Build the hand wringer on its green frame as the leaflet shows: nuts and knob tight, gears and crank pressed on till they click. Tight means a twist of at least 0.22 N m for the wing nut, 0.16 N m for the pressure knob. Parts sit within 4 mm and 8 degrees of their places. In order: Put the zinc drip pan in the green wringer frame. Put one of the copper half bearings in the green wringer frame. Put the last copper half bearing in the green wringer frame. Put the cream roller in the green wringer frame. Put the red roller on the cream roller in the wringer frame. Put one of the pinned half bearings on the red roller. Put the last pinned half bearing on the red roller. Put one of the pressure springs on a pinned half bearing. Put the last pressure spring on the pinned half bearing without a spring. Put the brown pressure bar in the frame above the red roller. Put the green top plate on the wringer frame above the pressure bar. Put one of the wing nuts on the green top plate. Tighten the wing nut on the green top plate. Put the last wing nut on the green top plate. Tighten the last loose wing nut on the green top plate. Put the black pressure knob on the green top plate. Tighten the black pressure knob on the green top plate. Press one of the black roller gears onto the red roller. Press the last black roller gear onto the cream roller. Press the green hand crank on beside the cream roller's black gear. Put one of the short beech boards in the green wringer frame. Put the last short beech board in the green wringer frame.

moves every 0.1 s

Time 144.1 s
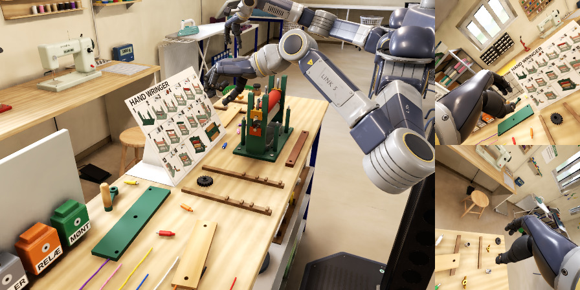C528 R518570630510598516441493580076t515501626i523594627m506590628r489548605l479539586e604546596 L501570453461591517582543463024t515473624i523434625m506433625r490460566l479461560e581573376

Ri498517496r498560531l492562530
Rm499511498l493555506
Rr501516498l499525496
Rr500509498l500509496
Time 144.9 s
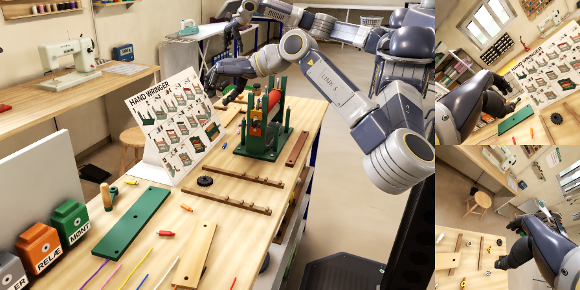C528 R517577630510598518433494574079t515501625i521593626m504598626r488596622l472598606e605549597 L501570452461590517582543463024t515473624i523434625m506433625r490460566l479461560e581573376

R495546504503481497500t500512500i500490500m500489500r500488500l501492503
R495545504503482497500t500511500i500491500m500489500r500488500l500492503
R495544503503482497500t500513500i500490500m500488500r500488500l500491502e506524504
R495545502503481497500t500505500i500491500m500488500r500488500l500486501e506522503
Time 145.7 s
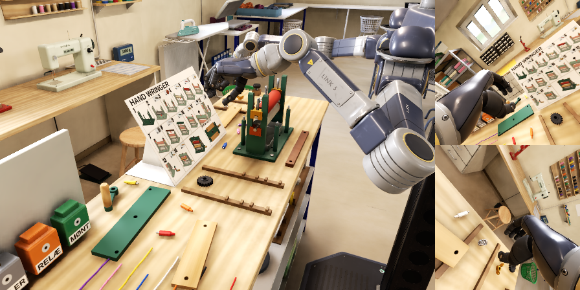C528 R511618634507595531403498526042t515518625i521575626m504575626r488575622l472578609e610571600 L501570453461591517582543463024t515473624i523434625m506433625r490460566l479461560e581573376

R497527502502489498500t501504499i500496499m500497499
R500516501501493499500t500502500i500499500m500499500
R500510500501495500500t500502500
R501507500501497500500i500501500
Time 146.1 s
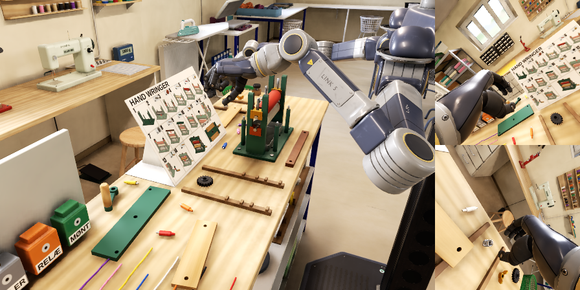C528 R510625635505594534401500516039t515519625i521574626m504574626r488575622l472577609e610575598 L501570452461591517582543463024t515473624i523434625m506433625r490460566l479461560e581573376

R501505500500498500500
R501504500500498500500
R501504500
R501503500
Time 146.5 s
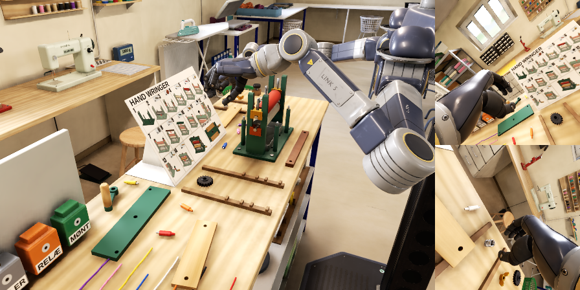C528 R510627635505594534401500513040t515519625i521574625m504574626r488575622l472577609e609576598 L501570453461591517582543463024t515473624i523434625m506433625r490460566l479461560e581573376

hold
hold
R502513499
R502526498
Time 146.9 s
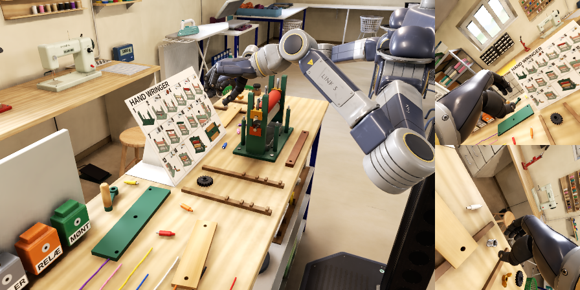C528 R510632635505594534401500513040t515519625i521574625m504574626r488575622l472577609e609577597 L501570452461590517582543463024t515473624i523434625m506433625r490460566l479461560e581573376

R502528498
R502522499
R502515499500500500500
R502509499
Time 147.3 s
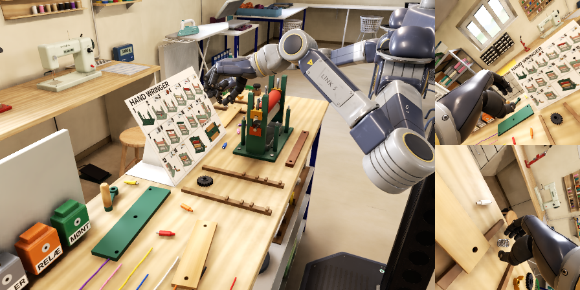C528 R510641634505594534401500513040t515519625i521574625m504574626r488575622l472577609e608582595 L501570453461591517582542463024t515473624i523434625m506433625r490460566l479461560e581573376

R502504500
hold
R501499500
hold
Rt500505500i500496500m500495500r500496500l500496500
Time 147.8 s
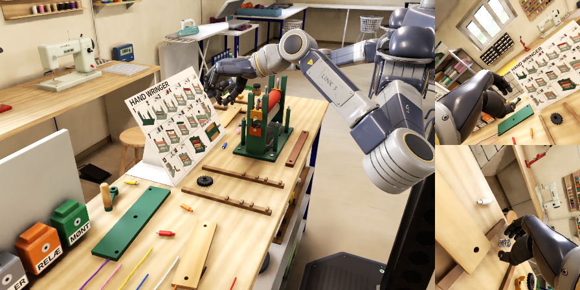C528 R510642634505594534401500514039t515519625i521574625m504574626r488575622l472577609e608582594 L501570453461591517582543463024t515473624i523434625m506433625r490460566l479461560e581573376

Rt500513500i500488500m500487500r500488500l500488500
Ri500488500m500487500r500488500l500488500
Rt500503499i500498499m500498499r500493500l500493500
Rt501507498i500496499m500498499r500496500l500496500
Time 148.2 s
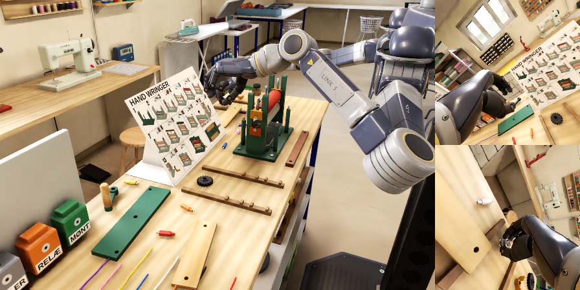C528 R510642634505594534401500514019t515530624i521564625m504564625r488563622l472565609e608582594 L501570453461591517582543463024t515473624i523434625m506433625r490460566l479461560e581573376

Rt501512496i500495498m500497498r500497500l500497500
Rt501513497i500493499m500495499r500498500l500498500
Rr500496500l500497500
Rt500509498i499494499
